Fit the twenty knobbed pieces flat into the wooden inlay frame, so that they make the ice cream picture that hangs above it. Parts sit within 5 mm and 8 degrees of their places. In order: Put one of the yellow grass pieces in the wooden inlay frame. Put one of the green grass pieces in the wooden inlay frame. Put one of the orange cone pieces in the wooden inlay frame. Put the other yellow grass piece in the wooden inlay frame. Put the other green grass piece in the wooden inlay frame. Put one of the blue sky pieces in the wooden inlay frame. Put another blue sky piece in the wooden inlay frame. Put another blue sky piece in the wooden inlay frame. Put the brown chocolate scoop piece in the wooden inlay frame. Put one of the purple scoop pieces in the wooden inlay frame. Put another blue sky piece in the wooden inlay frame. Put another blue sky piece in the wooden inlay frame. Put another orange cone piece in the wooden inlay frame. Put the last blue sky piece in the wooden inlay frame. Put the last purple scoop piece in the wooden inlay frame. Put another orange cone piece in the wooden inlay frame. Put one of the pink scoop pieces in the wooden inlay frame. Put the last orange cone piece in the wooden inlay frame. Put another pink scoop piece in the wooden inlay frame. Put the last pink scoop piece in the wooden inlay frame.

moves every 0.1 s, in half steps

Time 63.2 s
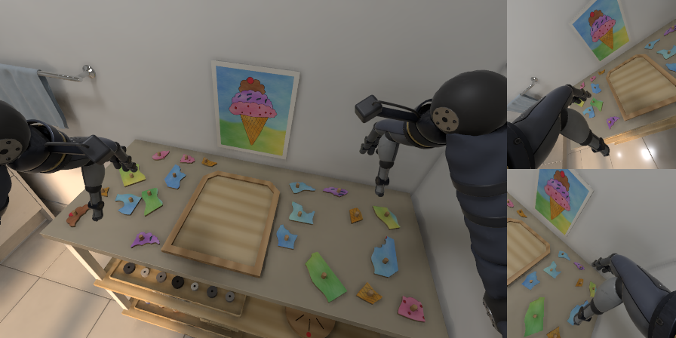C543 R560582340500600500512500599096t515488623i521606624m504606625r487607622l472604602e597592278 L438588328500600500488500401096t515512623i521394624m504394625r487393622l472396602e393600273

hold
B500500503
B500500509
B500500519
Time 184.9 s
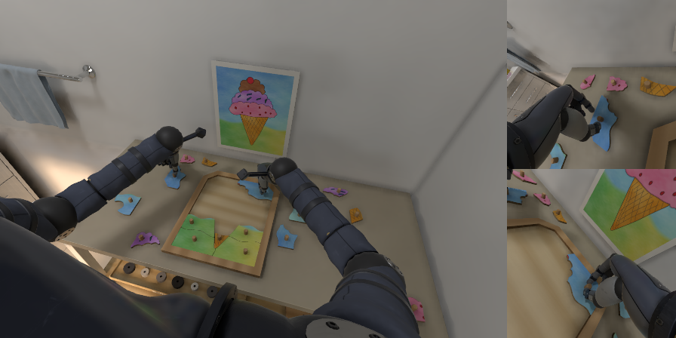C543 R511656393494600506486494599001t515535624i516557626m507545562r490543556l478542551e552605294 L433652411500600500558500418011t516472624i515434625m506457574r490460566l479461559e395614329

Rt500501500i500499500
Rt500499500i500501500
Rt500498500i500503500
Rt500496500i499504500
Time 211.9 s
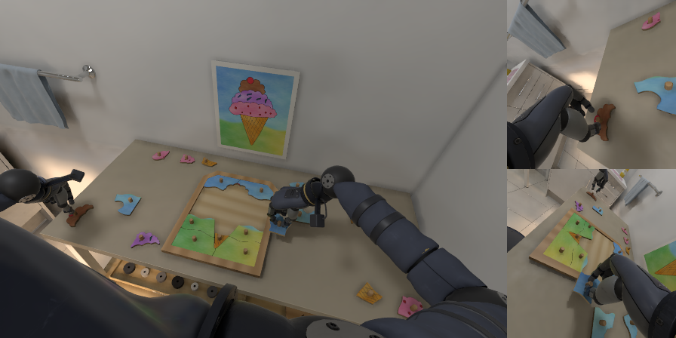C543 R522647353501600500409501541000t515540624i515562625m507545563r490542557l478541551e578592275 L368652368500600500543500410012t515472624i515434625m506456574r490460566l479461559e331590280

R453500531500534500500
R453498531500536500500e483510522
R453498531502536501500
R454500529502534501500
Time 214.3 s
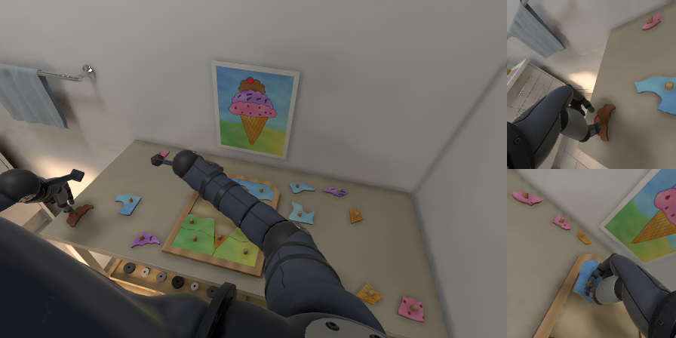C543 R466653389501600500527500596000t515540624i516562625m507545563r490543556l478542551e518605309 L368652368500600500543500410012t515472624i515434625m506456574r490460566l479461559e331590280

R501502498
hold
hold
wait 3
R500500500500502500500
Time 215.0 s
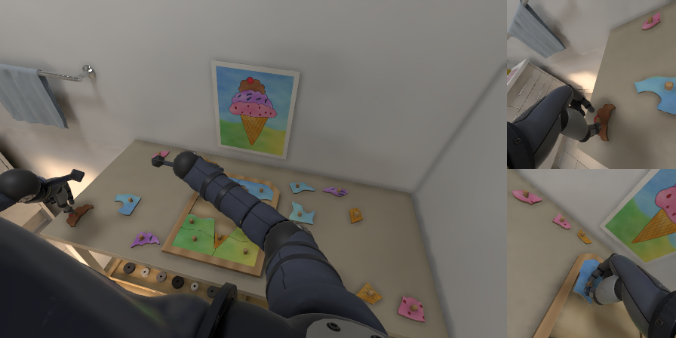C543 R466653389501600500527500596000t515540624i516562625m507545563r490543556l478542551e519605309 L368652368500600500543500410012t515472624i515434625m506456574r490460566l479461559e331590280

R502500501500504500500e501494506
R501502503501504498500e503490509
Re503490509
R500506500500502500500e504490508
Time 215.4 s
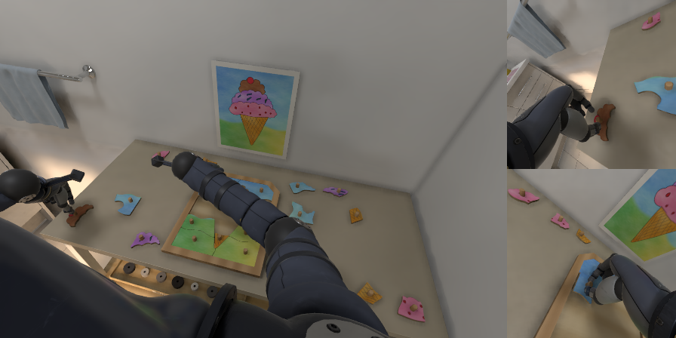C543 R466654389501600500529499596000t515540624i516562625m507545563r490543556l478542551e519603311 L368652368500600500543500410012t515472624i515434625m506456574r490460566l479461559e331590280

R500508500e506490506
R500510500e504492505
R500508500e505492503
R500506500e505494503
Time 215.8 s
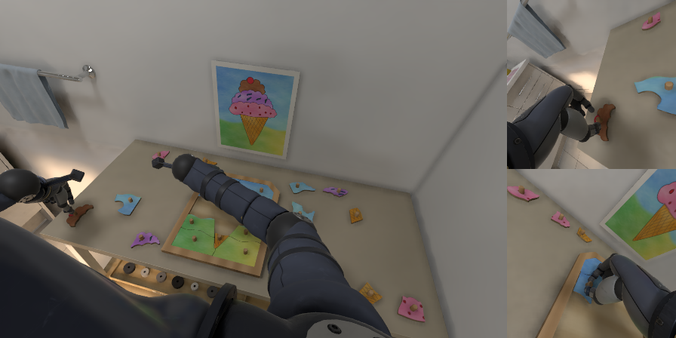C543 R466656389501600500529500596000t515540624i516562625m507545563r490543556l478542551e520601312 L368652368500600500543500410012t515472624i515434625m506456574r490460566l479461559e331590280

Re503498502
hold
R501500498t502507498
hold
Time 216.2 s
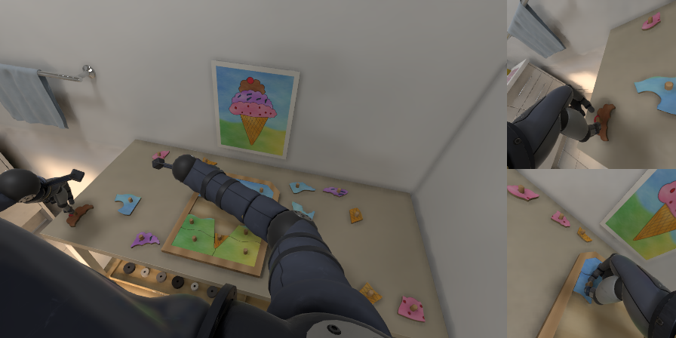C543 R466656389501600500530500596000t515540624i516562625m507545563r490543556l478542551e520601313 L368652368500600500543500410012t515472624i515434625m506456574r490460566l479461559e331590280

hold
hold
hold
hold
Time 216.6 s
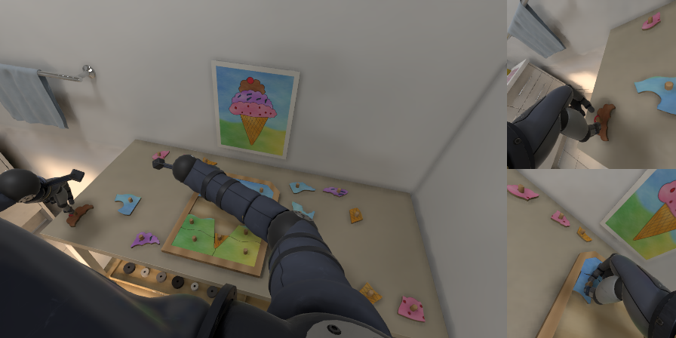C543 R466656389501600500530500596000t516540624i516562625m507545563r490543556l478542551e520601313 L368652368500600500543500410012t515472624i515434625m506456574r490460566l479461559e331590280

R499500502e502492504
R499500502502498501500e504486508
Re506486506
R502500501
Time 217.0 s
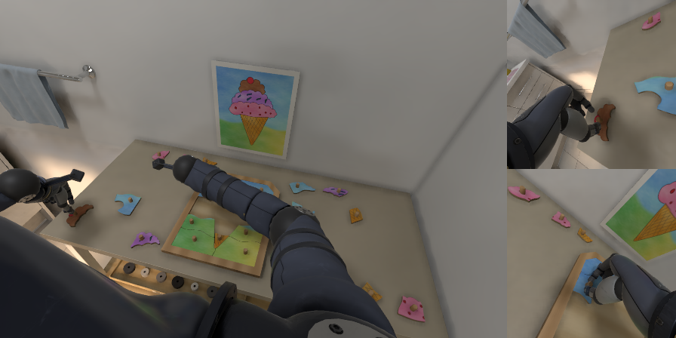C543 R466656390501600501529499596000t516540624i516562625m507545563r490543556l478542551e521599314 L368652368500600500543500410012t515472624i515434625m506456574r490460566l479461559e331590280

hold
hold
hold
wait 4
R500500500500498500500
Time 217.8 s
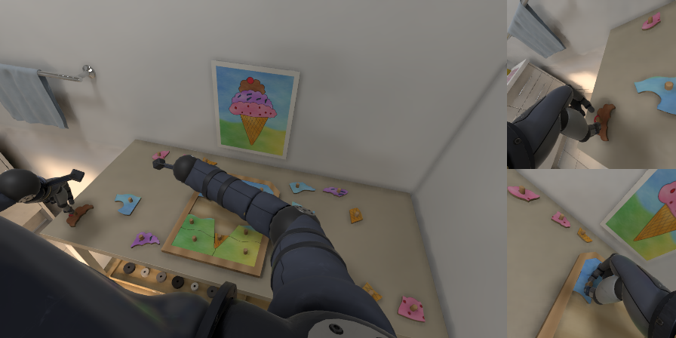C543 R466656390501600501529499596000t516540624i516562625m507545563r490543556l478542551e521599314 L368652368500600500543500410012t515472624i515434625m506456574r490460566l479461559e331590280

R500500500500496500500
R498500499500496500500
R498500499500496500500
hold
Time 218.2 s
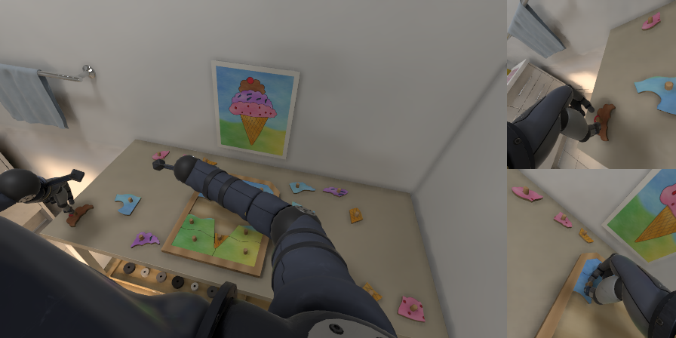C543 R466657390501600501526499597000t516540624i516562625m507545563r490543556l478542551e522599314 L368652368500600500543500410012t515472624i515434625m506456574r490460566l479461559e331590280

hold
hold
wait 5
Rt500503499i500496499
Rt500499500i500499500
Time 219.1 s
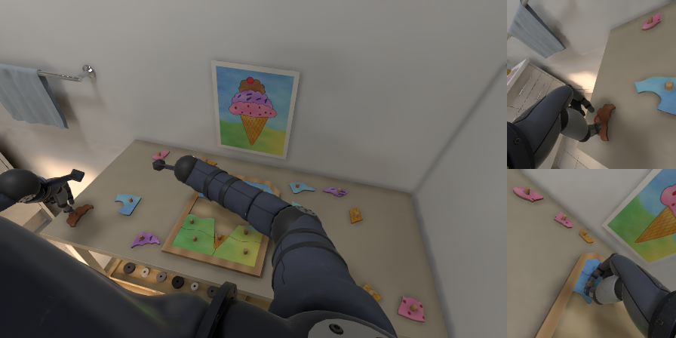C543 R466657390501600501526499597000t515539624i515562625m507545563r490543556l478542551e522599314 L368652368500600500543500410012t515472624i515434625m506456574r490460566l479461559e331590280

Rt500498500i500502500
Rt500498500i500503500
Rt500497500i500504500
Rt500497500
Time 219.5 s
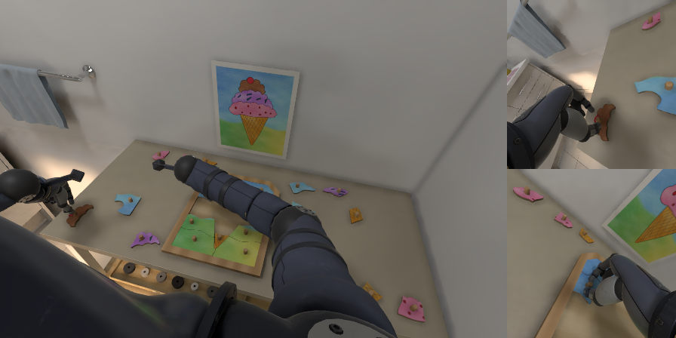C543 R466657390501600501526499597004t515536624i515566625m507545563r490543556l478542551e522599314 L368652368500600500543500410012t515472624i515434625m506456574r490460566l479461559e331590280

Rt500492500i500501500m500499505r500498503l500498504
Rt500493500i500499500m500499506r500499503l500499503
Rt500494500m500500506r500498506l501498506
Rm500498504l501499503
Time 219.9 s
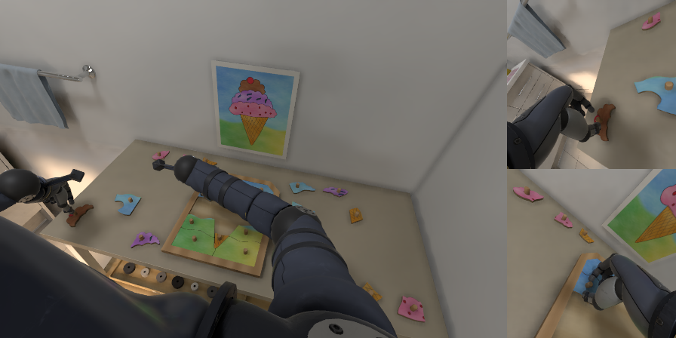C543 R466657390501600501526499597011t515529624i515566625m507544569r490541561l478540555e522599314 L368652368500600500543500410012t515472624i515434625m506456574r490460566l479461559e331590280

Rm500499504l500500502
Rm500499504r500500502l500500502
Rr500500502
Rr500500502
Rm500501501r500500502l500500502
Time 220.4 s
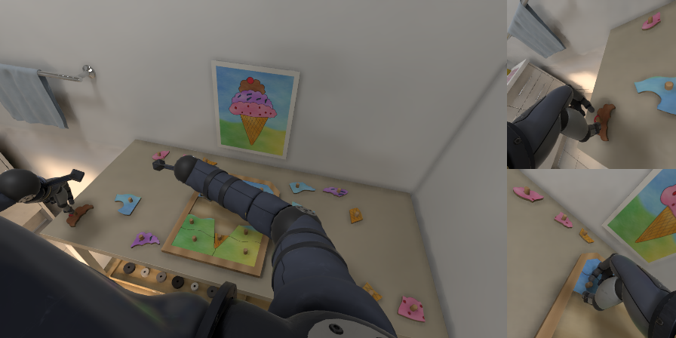C543 R466657390501600501526499597011t515528624i515566625m507543573r490541565l478539558e522599314 L368652368500600500543500410012t515472624i515434625m506456574r490460566l479461559e331590280

hold
hold
R502486501r500499501
R503472499
R510456499
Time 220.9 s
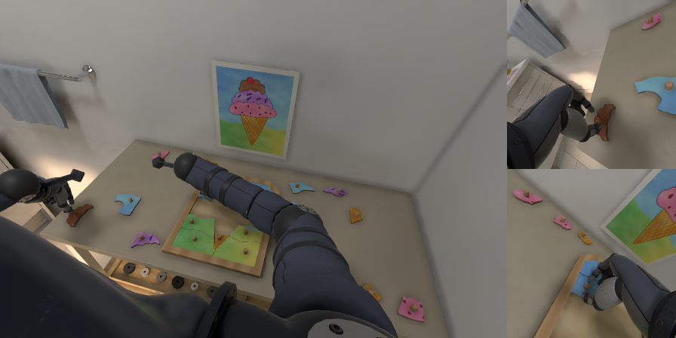C543 R466654390501600501526499597011t515528624i515566625m507543574r490540566l478539559e523598314 L368652368500600500543500410012t515472624i515434625m506456574r490460566l479461559e331590280

R523448501e531480511
R552462506
R580484506
R595494506
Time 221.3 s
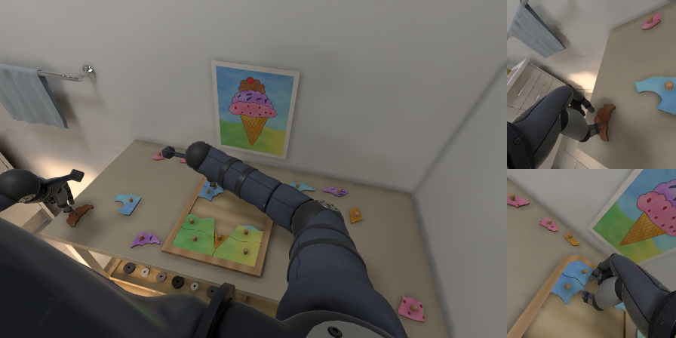C543 R477646390501600501526499597011t515528624i515566625m507544574r490540566l478539559e533595314 L368652368501600500543499410012t515472624i515434625m506456574r490460566l479461559e331590280

R595496506
R593498505e565488478
R592500506e562484479
R592500506
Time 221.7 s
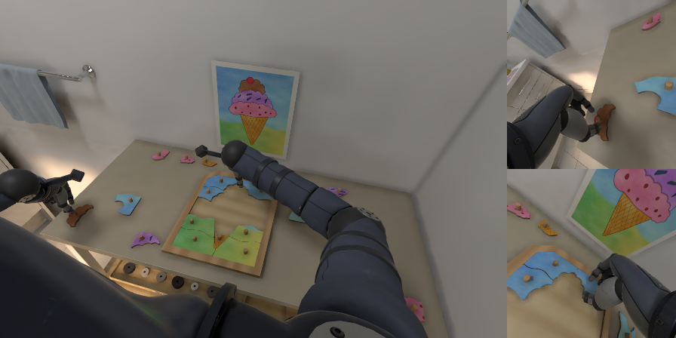C543 R498645392501600501526499597011t515528624i515566625m507544574r490540566l478539559e548593309 L368652368500600500543500410012t515472624i515434625m506456574r490460566l479461559e331590280

R592500506
R595502506
R596502504497500501500
R596500504
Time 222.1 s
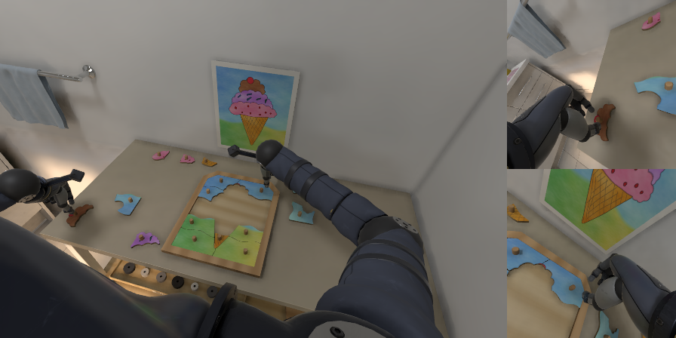C543 R519646393501600500526500597011t515528624i515566625m507544574r490540566l478539559e559591302 L368652368500600500543500410012t515472624i515434625m506456574r490460566l479461559e331590280

R595498506e543480476
R594498507e539478478
R594498507
R592498506
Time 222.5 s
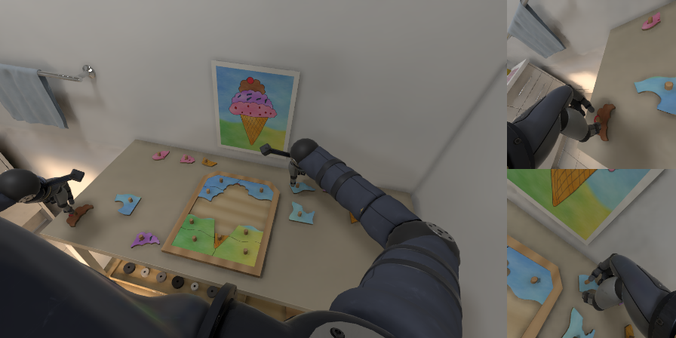C543 R539645394501600499525500597011t515528624i515566625m507544574r490540566l478539559e567587297 L368652368500600500543500410012t515472624i515434625m506456574r490460566l479461559e331590280

R593500505
R593500505
R593498505
R592500506
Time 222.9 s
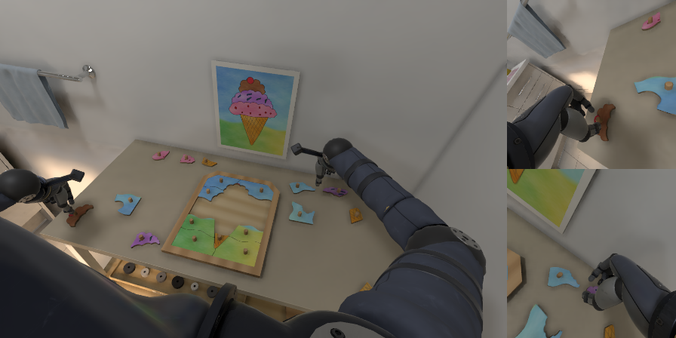C543 R560645395500600499525500597011t515528624i515566625m507544574r490540566l478539559e571584294 L368652368500600500543500410012t515472624i515434625m506456574r490460566l479461559e331590280

R592504506e511484498
R580512506e505488503
R563520503e497498505
R535528502
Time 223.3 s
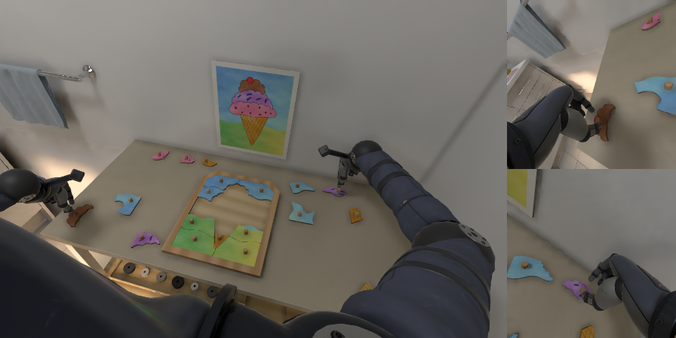C543 R578648396500600499525500597011t515528624i515566625m507544574r490540566l478539559e572582295 L368652368500600500543500410012t515472624i515434625m506456574r490460566l479461559e331590280

R512528501500500500500
R500518500
hold
hold
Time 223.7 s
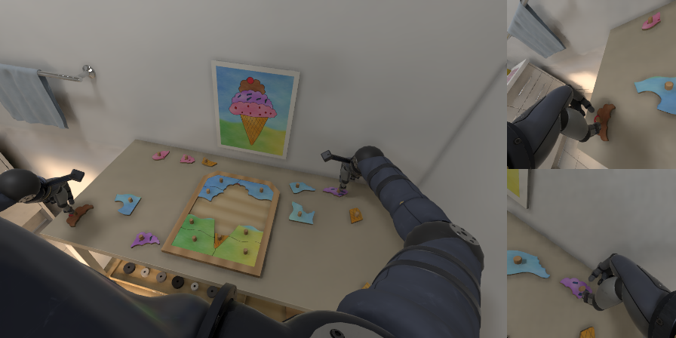C543 R579652396500600499525501597011t515528624i515566625m507544574r490540566l478539559e571584295 L368652368500600500543500410012t515472624i515434625m506456574r490460566l479461559e331590280

hold
hold
L496512499
L493526500
L496528499
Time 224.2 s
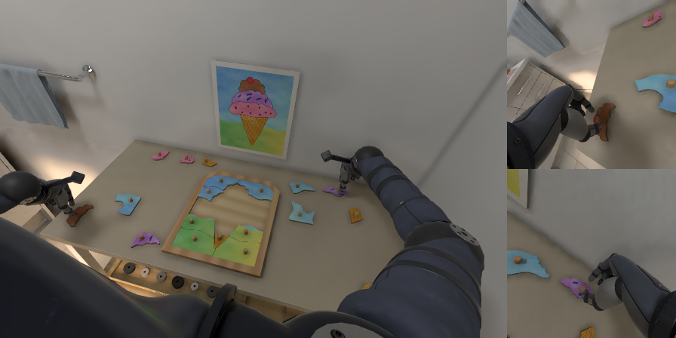C543 R579652396500600499525501597011t515528624i515566625m507544574r490540566l478539559e571584295 L367655368500600500543500410012t515472624i515434625m506456574r490460566l479461559e331591280

L497524501e506508502
L499516502e504506501
L500512500e504506501
Le503504499
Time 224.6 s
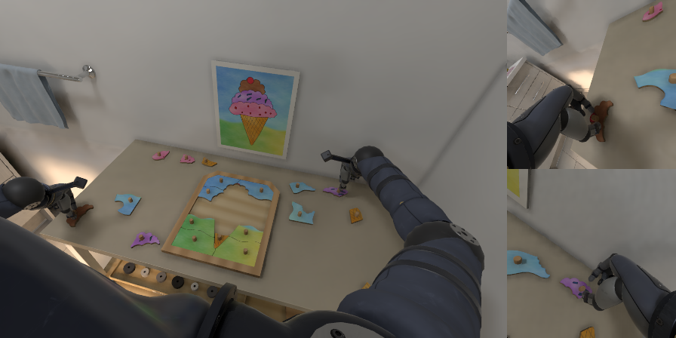C543 R579652396500600499525501597011t515528624i515566625m507544574r490540566l478539559e571584295 L367659368500600500543499410012t515472624i515434625m506456574r490460566l479461559e332593280

hold
Lt500497500i500502500
Lt500493499i501506499m500500498r500499498l500500498
Lt501491498i502508498m500500497r500500497
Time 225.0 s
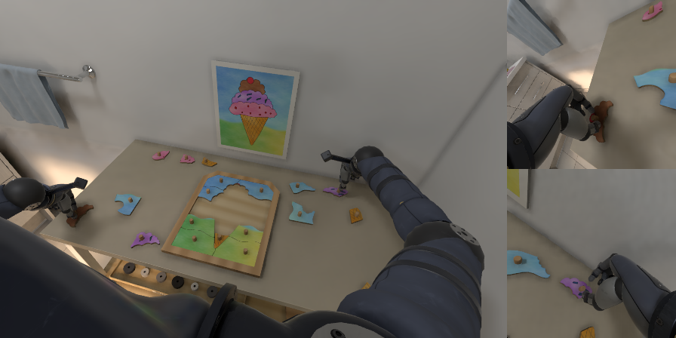C543 R579652396500600499525501597011t515528624i515566625m507544574r490540566l478539559e571584295 L367659368500600500543500410006t515468624i516438625m506456573r490460565l479461558e333593280

Lt501494498m500500497l501500497
Lt500506501i499495501m500500502r500500502l500500502
Lt499508502i498493502m500500502r500500502l500500502
Lt499508502i498493502m500500502r500500502
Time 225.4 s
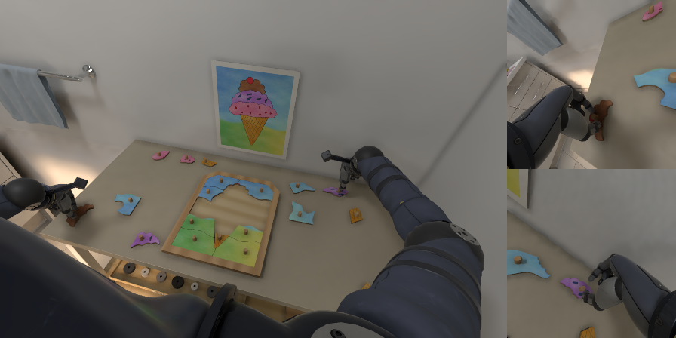C543 R579652396500600499525501597011t515528624i515566625m507544574r490540566l478539559e571584295 L367659368500600500543500410010t515471624i515436625m506456573r490460565l479461559e333593280

Lt500503501m500500501r500500501
Lt500494500i500503500
Lt500492500i500505500
hold
Lt500494500i501506500
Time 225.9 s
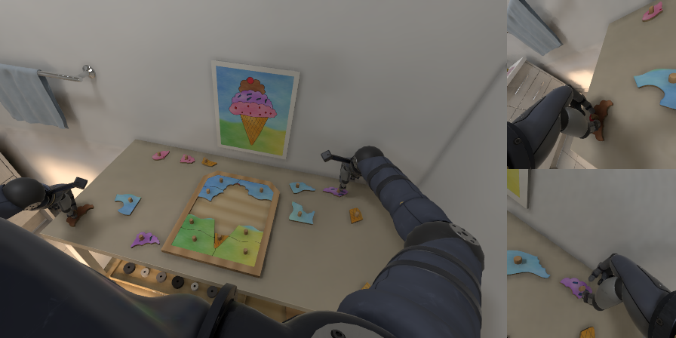C543 R579652396500600499525500597011t515528624i515566625m507544574r490540566l478539559e571584295 L367659368500600500543500410004t515467625i515438626m506456574r490460566l479461559e332593280

Lt500494500i501506500
Lt500494499i501506500
Lt500496499i500504499
Lt501492497i501507497m500500498r500500498l500500499
Lt501489496i501510496m500500497r500500497l501500497
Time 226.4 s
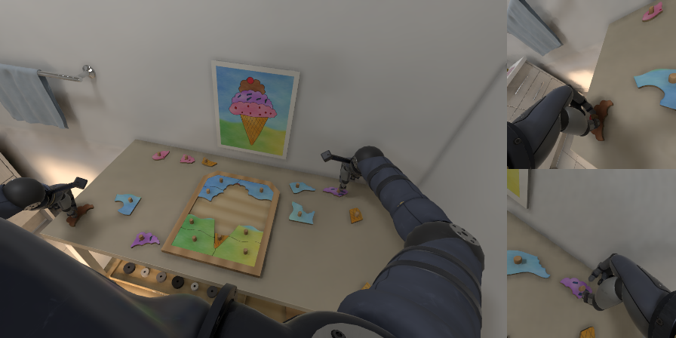C543 R579652396500600499525500597011t515528624i515566625m507544574r490540566l478539559e571584295 L367659368500600500543500410001t515464625i516441626m506456574r490460566l479461559e332593280

hold
Lt501488497i502511497m500500497r500500497
Lm500500497r500500497l501500498
Lm500500497l500500498
